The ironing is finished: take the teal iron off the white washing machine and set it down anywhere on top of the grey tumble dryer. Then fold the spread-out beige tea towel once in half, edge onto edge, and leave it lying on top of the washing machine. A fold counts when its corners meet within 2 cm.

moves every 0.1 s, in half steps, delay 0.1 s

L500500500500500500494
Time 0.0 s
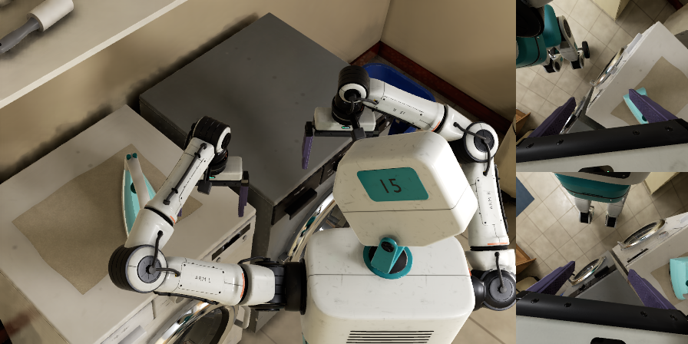C551 R562817510501600502400501497128e631777496 L492827480500600499400500496128e460777413

L489504512503498500500
L469510528510494502486
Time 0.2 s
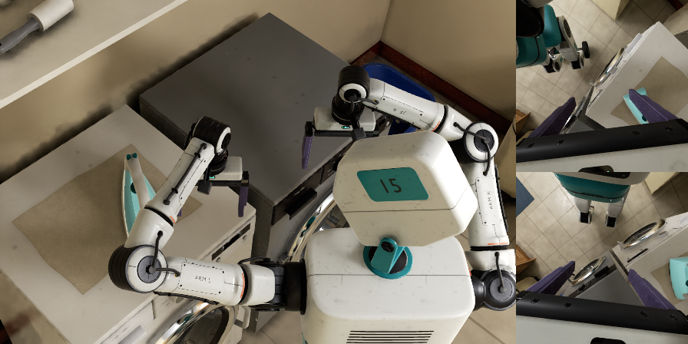C551 R562816510501600502400501497128e631777496 L492827480500600499400500496128e460777413

L451516545517492502500
L439522555521490504483
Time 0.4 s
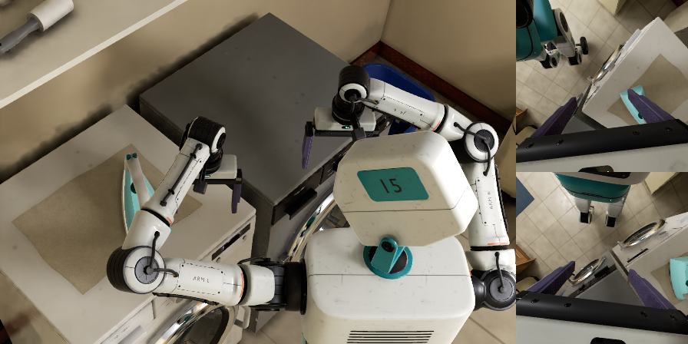C551 R562817510501600502400501497128e632777496 L487828484499600504400500493114e459779413

L431524561522488505500
L428522567524486504492
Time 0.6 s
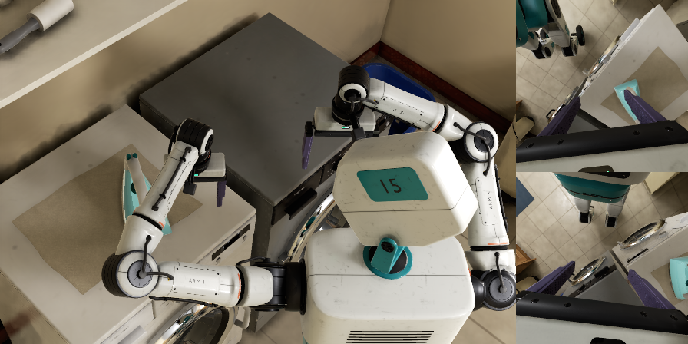C551 R562817510501600502400501497128e632777496 L480831490498599512401499489105e456783413

L426522568525486505500
L423522568525486505491
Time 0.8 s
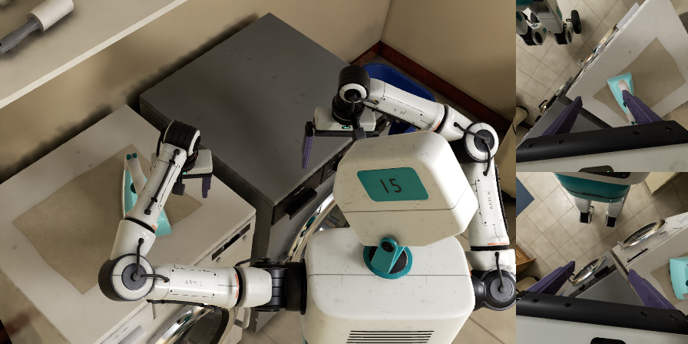C551 R562817510501600502400501497128e632777496 L472833498496598520401500484097e454788414

L425522566525488505500e490526498
L425520566525488505494
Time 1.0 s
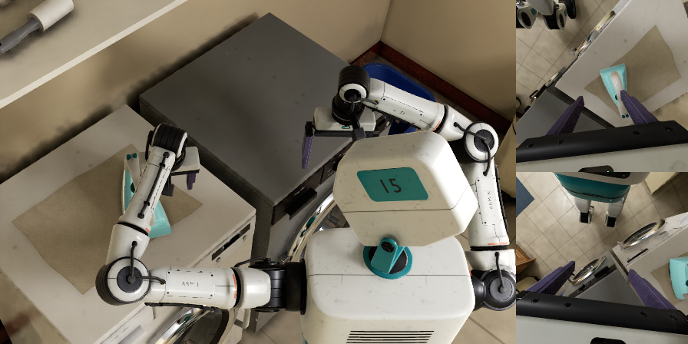C551 R562817510501600502400501497128e632777496 L464836505494596529402500479088e452792414

L431518561523488507500
L440516554521488506496
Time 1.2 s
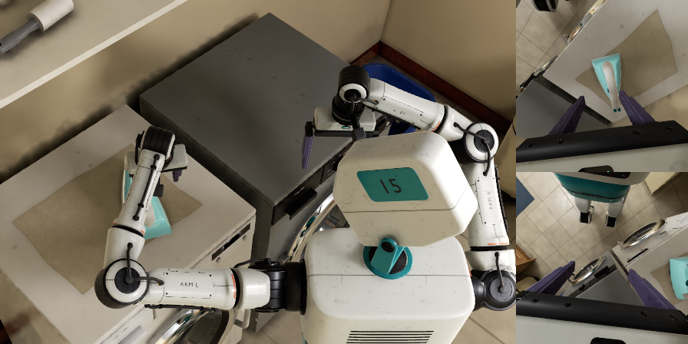C551 R562817510501600502400501497128e632777496 L456838512491593537403500475082e451794414

L450512543517490505500
L462508533514494504500
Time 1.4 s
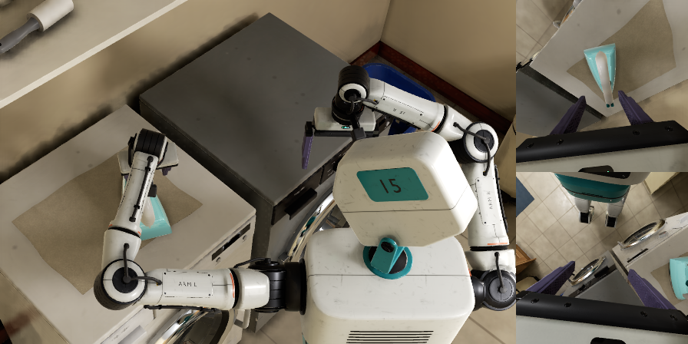C551 R562817510501600502400501497128e632777496 L450840517487590542404500471078e450796415

L476506522510496502500
hold
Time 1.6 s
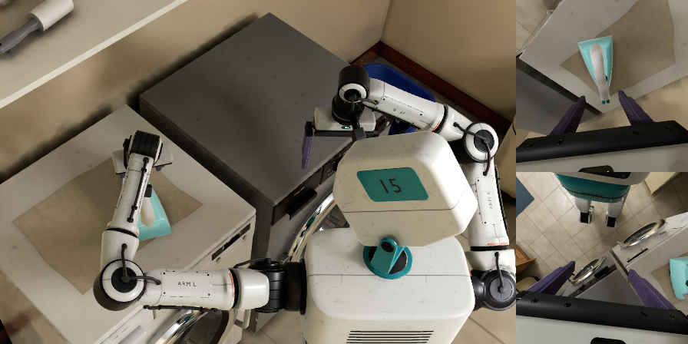C551 R562817510501600502400501497128e631777496 L447841520486588546405501470078e450797415

hold
hold
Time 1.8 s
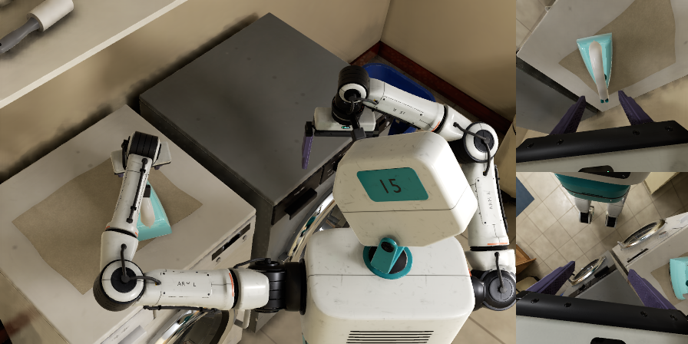C551 R562817510501600502400501497128e631777496 L446841521486587547405501469078e450798415

L496520508500498500497
L492540519500498500493
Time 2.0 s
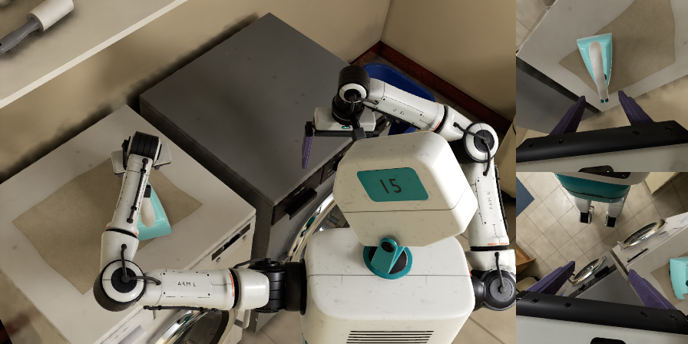C551 R562816510501600502400501497128e631777496 L446841521485587547405501469078e450798415

L492552525500498500500
L492552525500498500500
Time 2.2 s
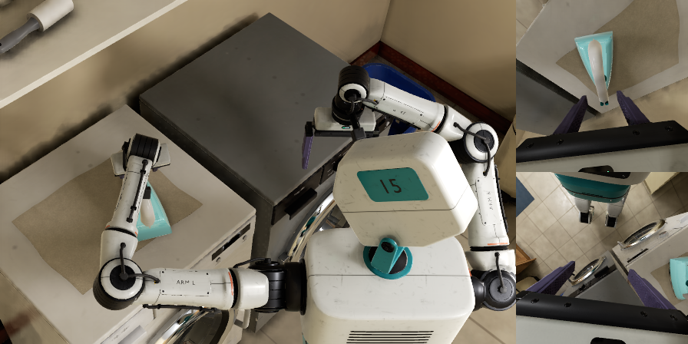C551 R562817510501600502400501497128e631777496 L445846524485587547405501468071e449799417

L492548522500498500500
L492546522
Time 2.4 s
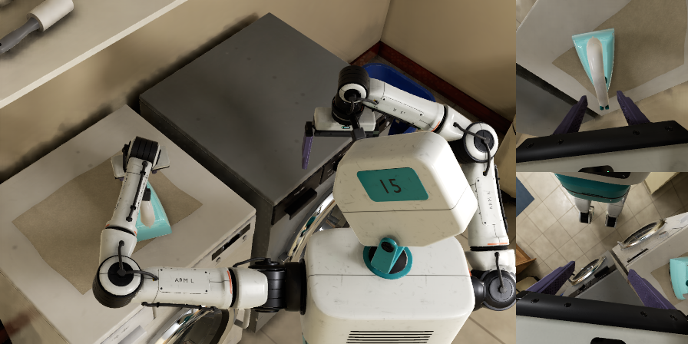C551 R562817510501600502400501497128e631777496 L444852526485587546406501467071e448801419

L492544522
L494542521500498500503
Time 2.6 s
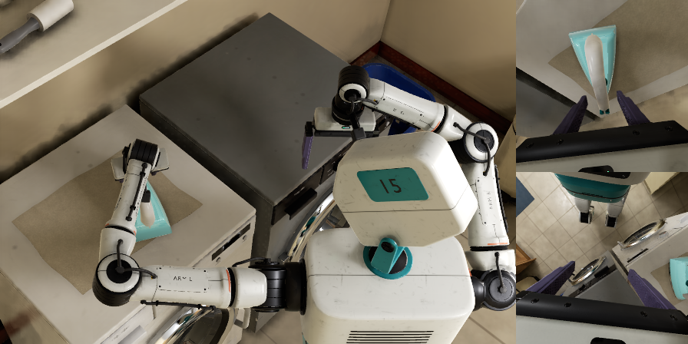C551 R562817510501600502400501497128e631777496 L443857529485587546406501467071e447803421

L494534521
L493528516501500502500
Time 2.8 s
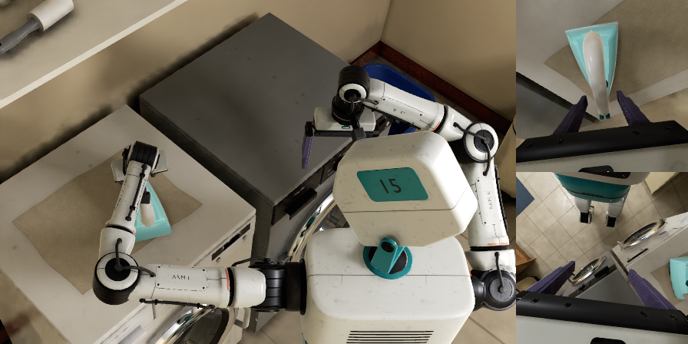C551 R562817510501600502400501497128e631777496 L443861531484587546406501466071e446806424

L496516508
L500506503500500500496
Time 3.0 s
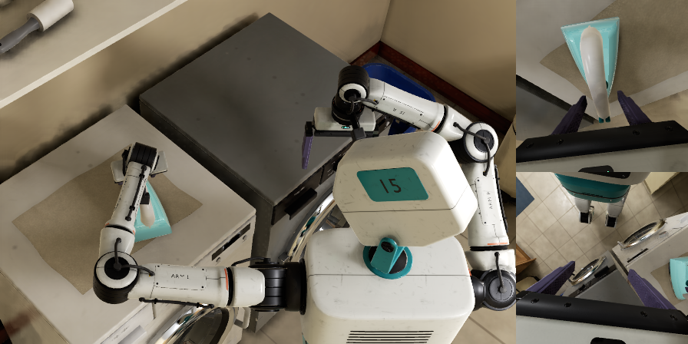C551 R562817510501600502400501497128e631777496 L442864533484587546406501466074e446808425

hold
L500500500500500500460
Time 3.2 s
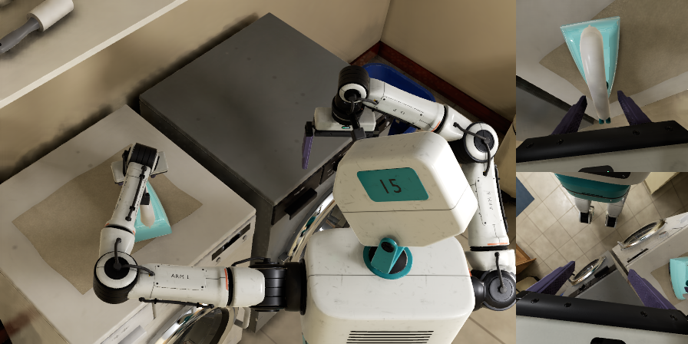C551 R562816510501600502400501497128e631777496 L442864533484587546406501466074e446809426

L502500499500500500460
L502500499500500500460
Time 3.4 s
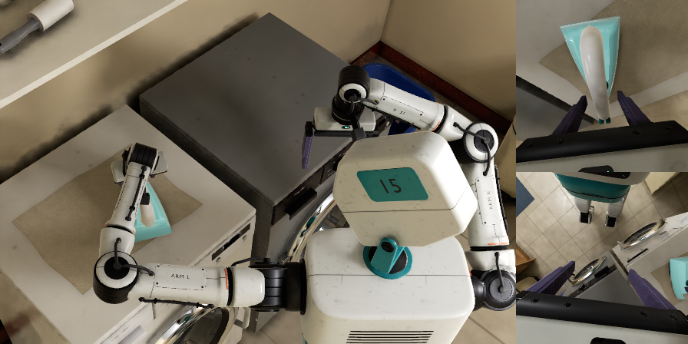C551 R562817510501600502400501497128e631777496 L442865533484587546406501466061e446809426

L500498500500500500460
L500498500500500500468
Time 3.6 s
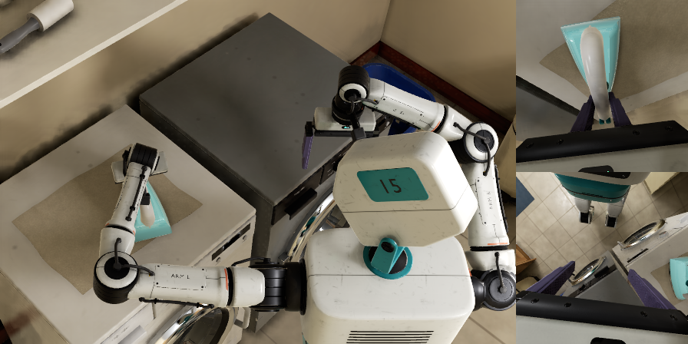C551 R562817510501600502400501497128e631777496 L442865533484587546406501466029e446809426

hold
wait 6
L504468505
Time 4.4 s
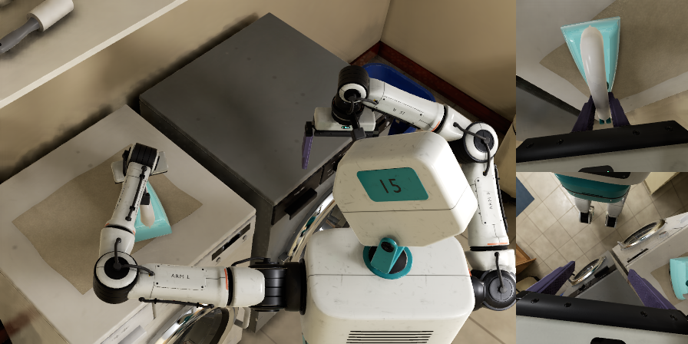C551 R562817510501600502400501497128e631777496 L442864533484587546406501466029e446809426

L512442511
L529434526
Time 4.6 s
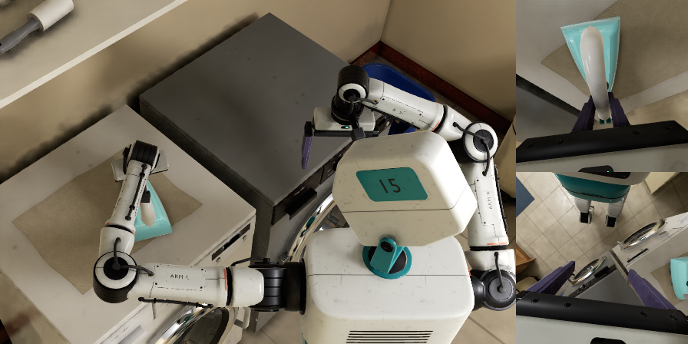C551 R561817510501600502400501497128e631777496 L442862533484588545406500466029e445810427

L548440533e501602577
L563454546504498499500
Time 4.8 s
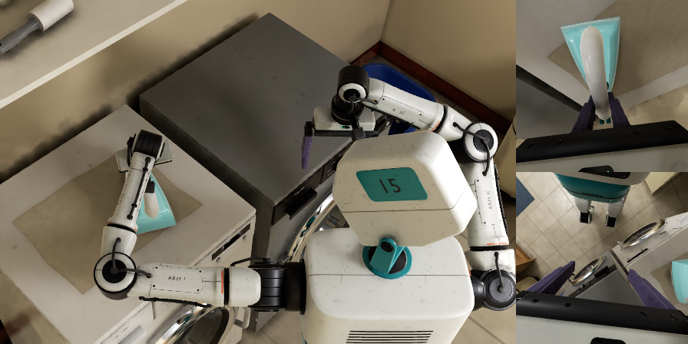C551 R561816510501600502400501497128e631777496 L446857535484588544406500466029e445819432

L576466562506496501500
L590484566
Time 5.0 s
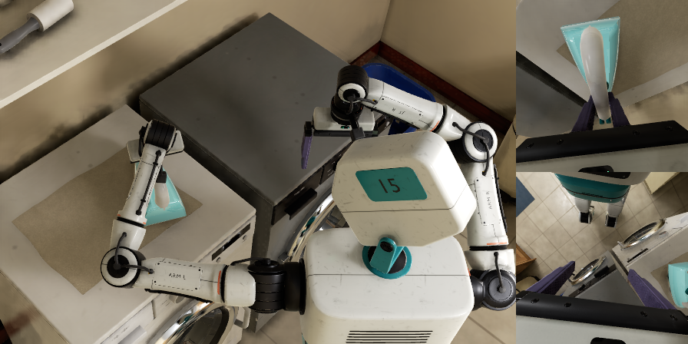C551 R561817510501600502400501497128e631777496 L453853541483588544406500465029e447830444

L593484566504498499500
L592484562503498497500
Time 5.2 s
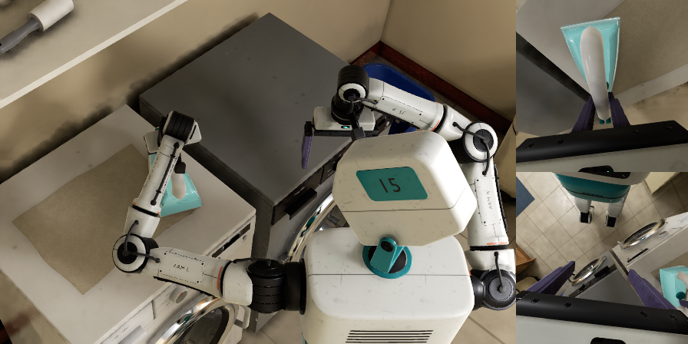C551 R561817510501600502400501497128e631777496 L463853548482588545407499463029e451836456

L590486560504498499500e543494578
L589490559e543488568
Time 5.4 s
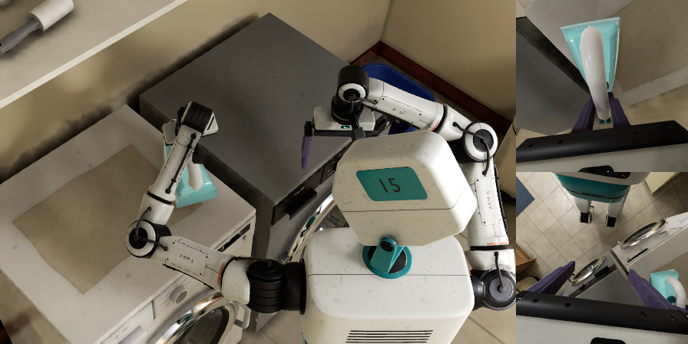C551 R561817510501600502400501497128e631777496 L472852555482588545407500462029e457838467

L588492557502498499500e554494572
L590492560e561494572
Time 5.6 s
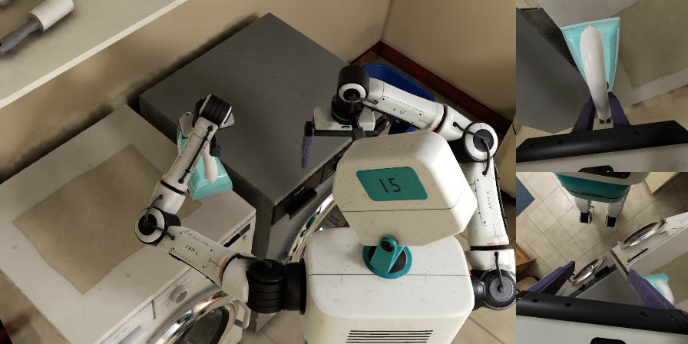C551 R561817510501600502400501497128e631777496 L482852562481587545408500461029e462837475

L589492562502498499500
L588490560503498500500
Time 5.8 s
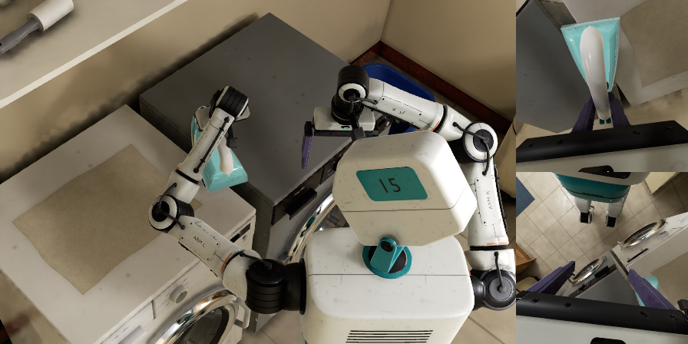C551 R561817510501600502400501497128e631777496 L491853569481587545408500460029e469837483

L589492559502498499500
L588492560502498499500
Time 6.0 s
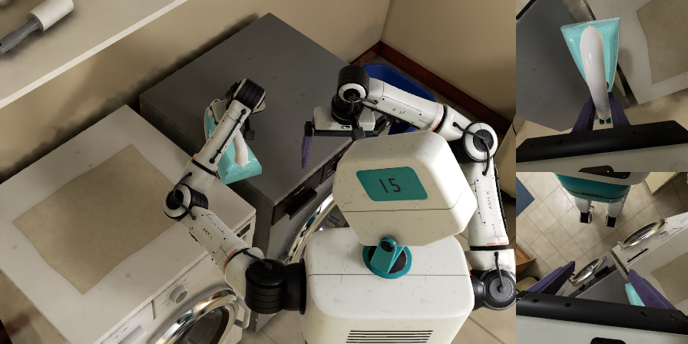C551 R561817510501600502400501497128e631777496 L501853576480587544409500459029e477835491

L584494558502498499500
L572504550503498500500
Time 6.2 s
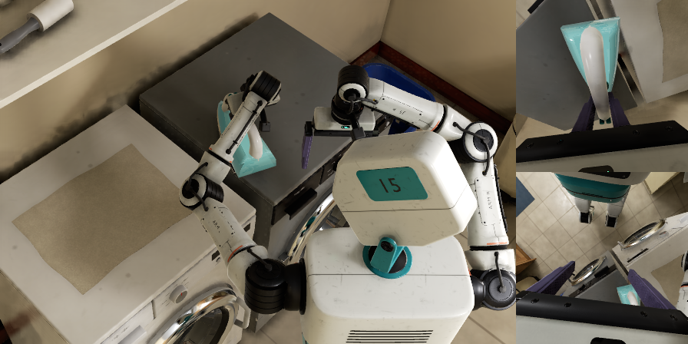C551 R561817510501600502400501497128e631777496 L510853583480588544409500458029e485834497

L555518535
L535530521
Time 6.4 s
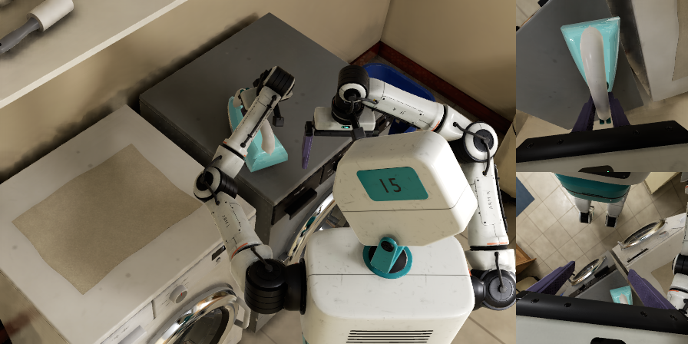C551 R562817510501600502400501497128e631777496 L517855588479587545410501457029e493832501

L518532509
L507526502
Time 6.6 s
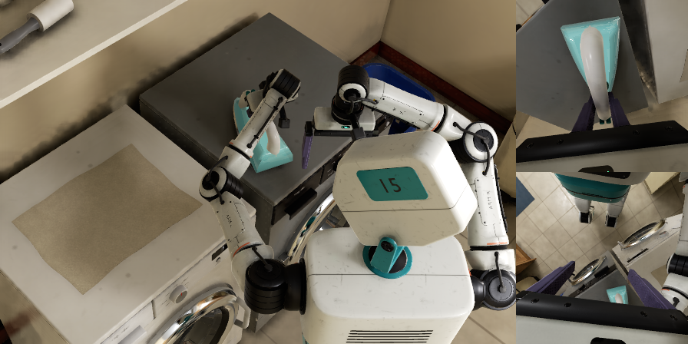C551 R562817510501600502400501497128e631777496 L521859590479587545410501457029e497833502

L504514499
L503506497
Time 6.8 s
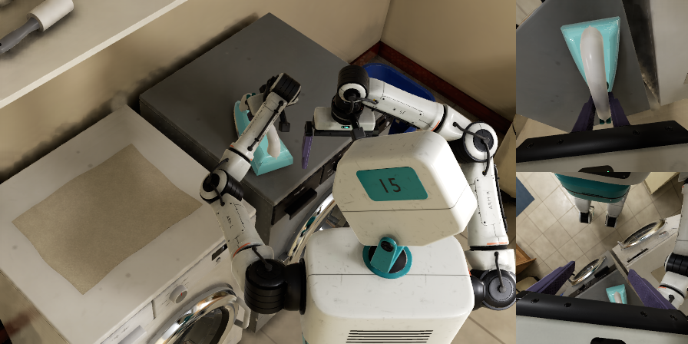C551 R561817510501600502400501497128e631777496 L521863591479587545410501457029e497836502

L502504496
L502500496
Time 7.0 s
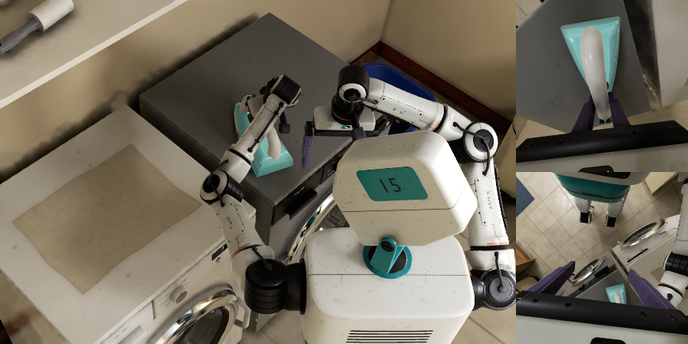C551 R562817510501600502400501497128e631777496 L521864591480587545410501457029e497836502

hold
L500496497500500500500
hold
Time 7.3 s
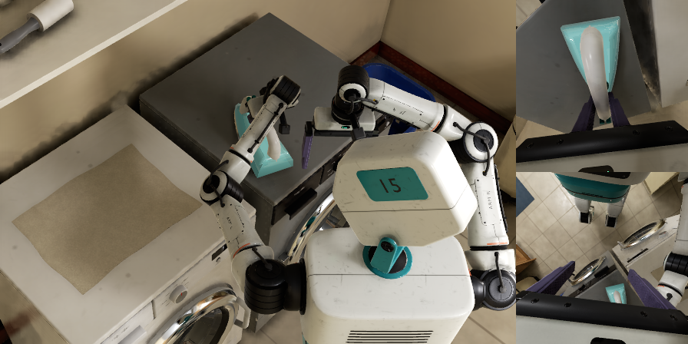C551 R562817510501600502400501497128e631777496 L521865590480587545410501457029e497837501

hold
L500500500500500500540
L500498500500500500540
L500496500500500500540
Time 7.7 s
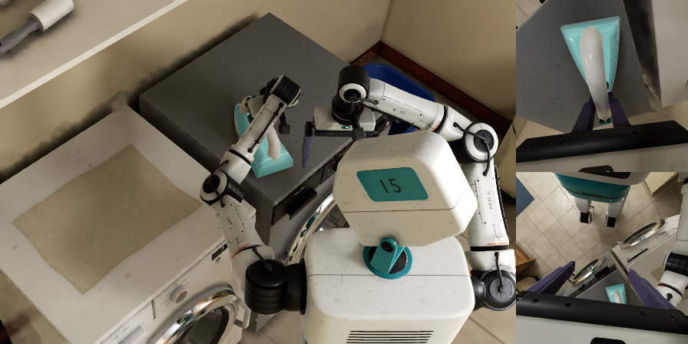C551 R562817510501600502400501497128e631777496 L521865590480587544410501457029e497837501

L502492499500500500540
L504482489500500500528
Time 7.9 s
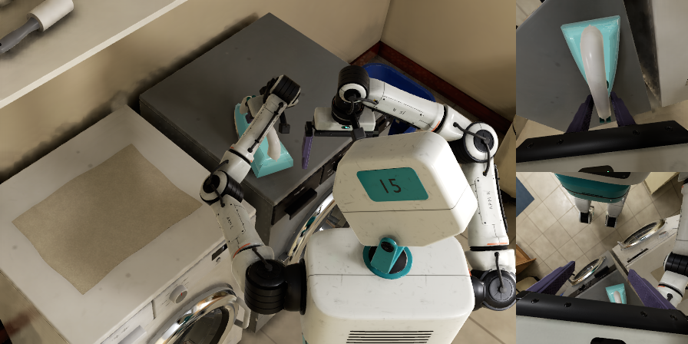C551 R562817510501600502400501497128e631777496 L521864591480587545410501457052e497837502

L508466481
L510448474
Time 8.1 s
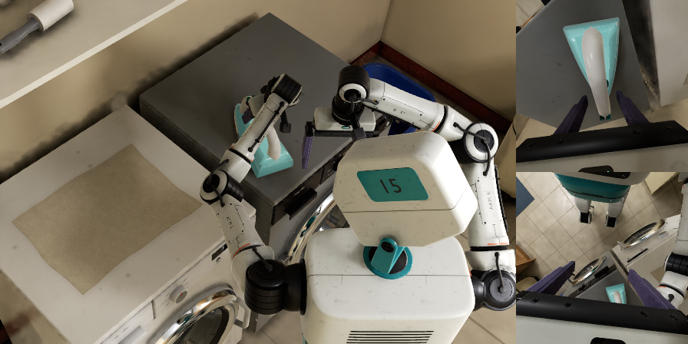C551 R562817510501600502400501497128e631777496 L522861589480587545410501457069e497836502

L512438470e499468506
L513434471e503464507
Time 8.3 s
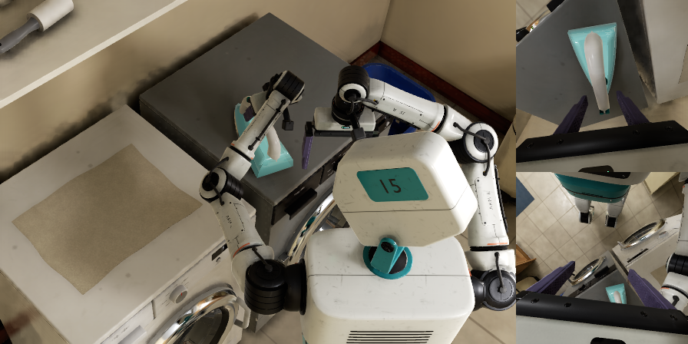C551 R562817510501600502400501497128e631777496 L523855586480587545410501457070e497834502

L511440476e505468506
L507464487
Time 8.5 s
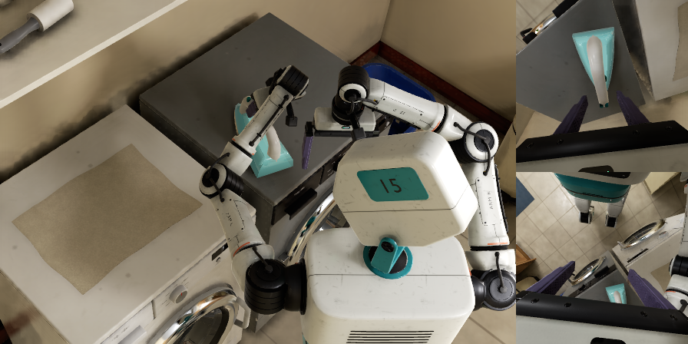C551 R562817510501600502400501497128e632777496 L524848583480587545410501457070e497830502

L502486496
hold
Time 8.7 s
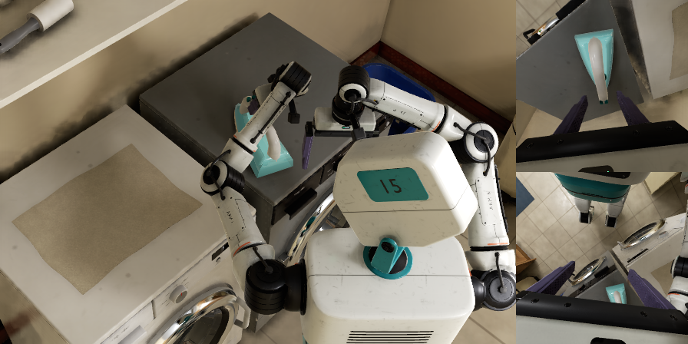C551 R562817510501600502400501497128e631777496 L525844582480587545410501457070e497828503

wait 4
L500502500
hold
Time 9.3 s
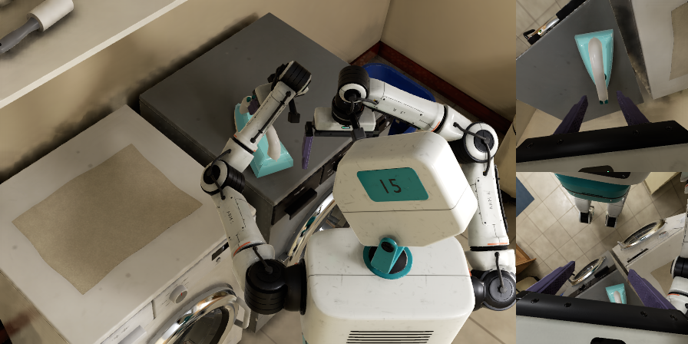C551 R562817510501600502400501497128e631777496 L525844582480587545410501457070e498828503

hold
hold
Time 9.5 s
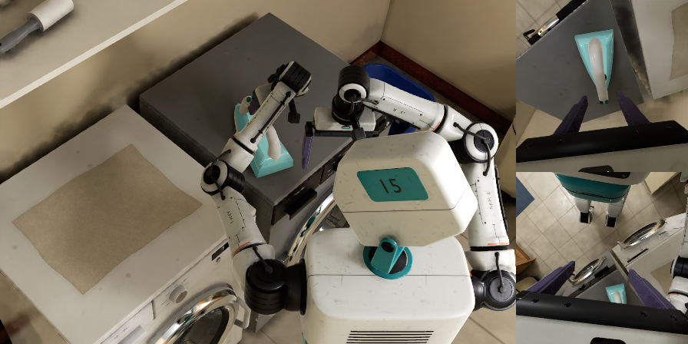C551 R562817510501600502400501497128e631777496 L525845582480587545410501457070e498828503

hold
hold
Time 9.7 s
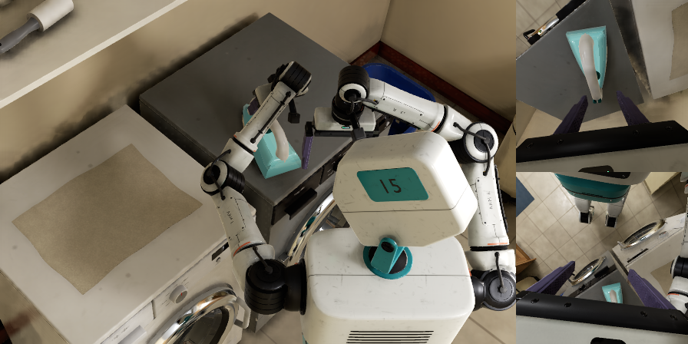C551 R562817510501600502400501497128e631777496 L525845582480587545410501457070e498828503

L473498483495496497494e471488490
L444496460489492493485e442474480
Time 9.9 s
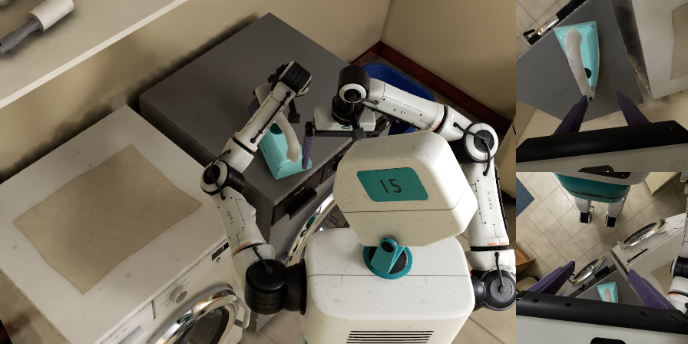C551 R562817510501600502400501497128e631777496 L525845582480587545410501457070e498828503

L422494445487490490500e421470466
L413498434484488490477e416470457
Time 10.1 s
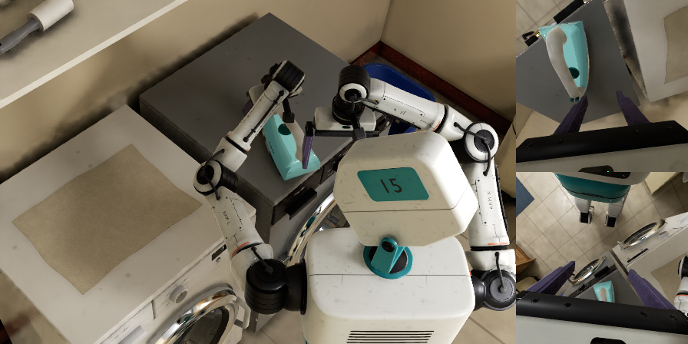C551 R562817510501600502400501497128e631777496 L519844578480589541411501454070e491825501

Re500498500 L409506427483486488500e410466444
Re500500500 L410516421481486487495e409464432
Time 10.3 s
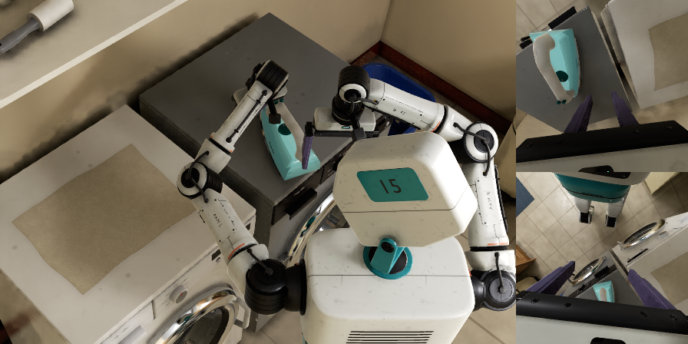C551 R562817510501600502400501497128e632777496 L510844571482592535413502450047e482822496

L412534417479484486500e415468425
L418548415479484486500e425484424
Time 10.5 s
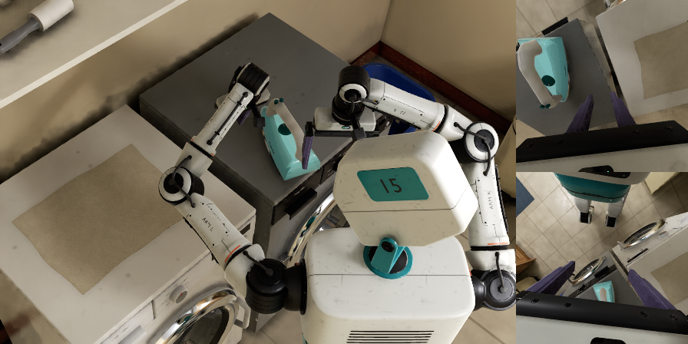C551 R562817510501600502400501497128e632777496 L500846563485595529416503446042e472818489

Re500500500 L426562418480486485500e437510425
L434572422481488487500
